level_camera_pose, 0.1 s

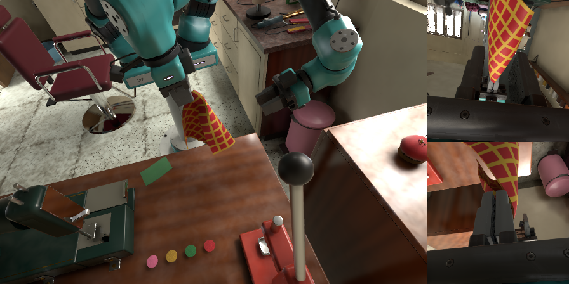R -96 292 364, 16 99 5, -23 -1 97, 2. L 95 394 435, -90 38 -21, 23 1 -97, 30. Camera 599, -8 78 62, 99 11 0
R476573341516599505477499597002 L524599359410538479523501403030

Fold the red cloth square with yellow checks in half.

R476573341516599505477499597000
